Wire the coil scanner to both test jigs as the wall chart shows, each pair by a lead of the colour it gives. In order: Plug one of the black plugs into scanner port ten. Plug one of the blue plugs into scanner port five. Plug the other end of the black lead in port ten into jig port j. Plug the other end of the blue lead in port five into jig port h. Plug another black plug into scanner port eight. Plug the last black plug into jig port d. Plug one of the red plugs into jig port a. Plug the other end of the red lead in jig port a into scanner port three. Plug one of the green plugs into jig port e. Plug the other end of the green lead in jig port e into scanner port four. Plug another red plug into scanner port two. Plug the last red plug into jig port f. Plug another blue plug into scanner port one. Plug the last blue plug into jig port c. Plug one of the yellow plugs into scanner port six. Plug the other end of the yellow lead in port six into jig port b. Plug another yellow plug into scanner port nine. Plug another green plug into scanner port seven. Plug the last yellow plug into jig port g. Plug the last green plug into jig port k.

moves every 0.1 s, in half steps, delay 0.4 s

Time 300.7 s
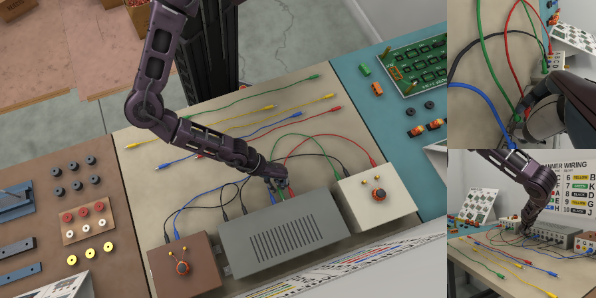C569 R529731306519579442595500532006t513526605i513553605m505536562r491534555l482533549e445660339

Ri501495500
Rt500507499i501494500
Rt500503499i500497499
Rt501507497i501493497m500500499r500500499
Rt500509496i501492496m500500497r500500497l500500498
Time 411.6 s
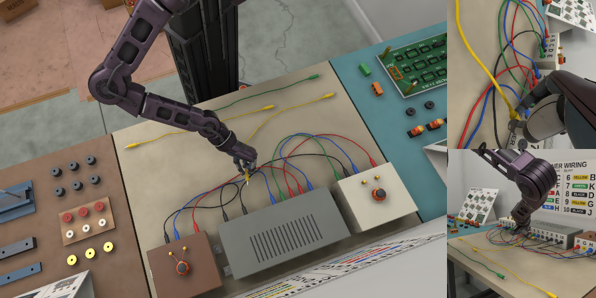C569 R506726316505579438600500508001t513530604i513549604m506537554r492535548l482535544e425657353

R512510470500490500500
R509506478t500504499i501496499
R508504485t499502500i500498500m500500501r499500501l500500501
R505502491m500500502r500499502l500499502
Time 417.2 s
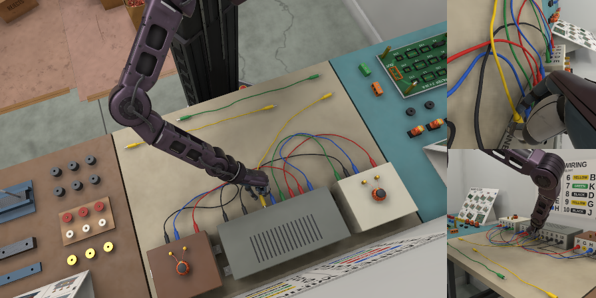C569 R515732301520579443595500532006t512526604i513553605m505537561r492533556l482532550e439651336

hold
Rt500504500i500496500
R503496501
Rt500504500i500495500
Rt500504500i501495500
Rt500504500i501495500
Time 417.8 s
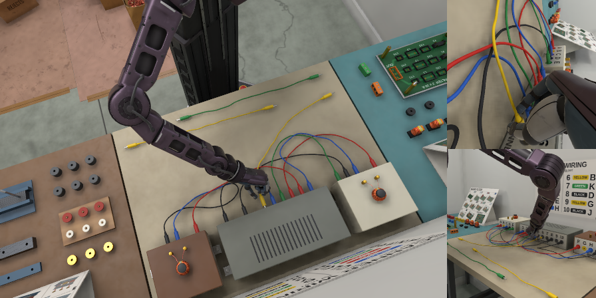C569 R514732302520580443595500532006t512526604i513553605m505537562r492534556l482532550e439652337

Rt500504500
Rt500502499i500496499
R501500502t501507497i501492496m500500498r500500498l500501499
Rt501510496i502489495m500500497l501500498
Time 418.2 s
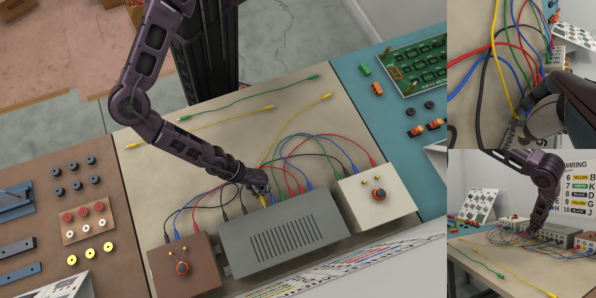C569 R515732302520580443595500532000t513530604i513548606m505537563r492534556l482532550e439651337

Ri502490496r500500497
Rt501511497i502489497m500500497l501500498
R502498499t501510497m500500497r500500498l500500498
R503496496i501489496r500500498l500500498
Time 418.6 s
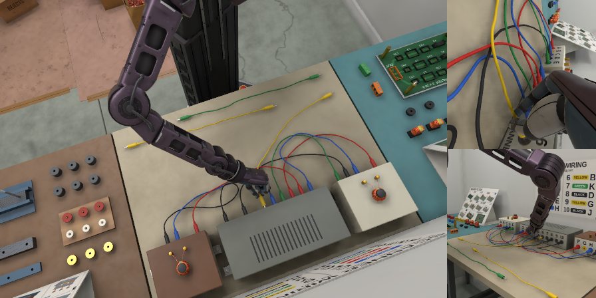C569 R515732302520579443595500532000t513531604i514546605m505537562r492534555l482533549e439651337

R505494491t501511496i501488495m500500497r500500498l500500498
R504496489
R504498489m500500498r500500498l500501498
R504500489i502489496m500500498r500500498
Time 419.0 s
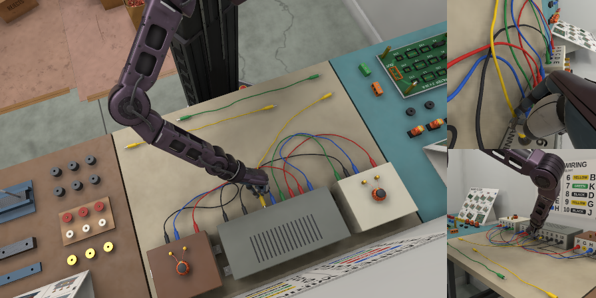C569 R515732301520580443595500532000t513532604i514546606m505537558r492533552l483533547e439652337

R504500489
R505498487498502501500
R507500486m500501498r500501499l500501499
R506500484
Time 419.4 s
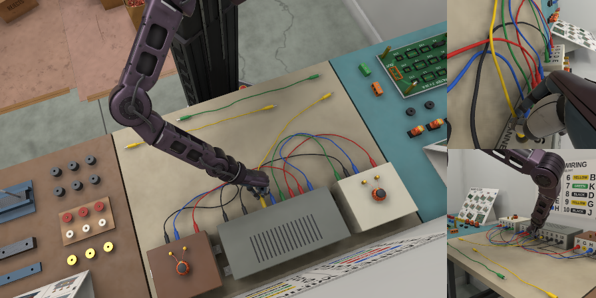C569 R515731300520580443595500532000t513531604i514545605m505537555r492533550l482533544e440651335

R508500483
R507500481
Rr500501499l500501500
hold
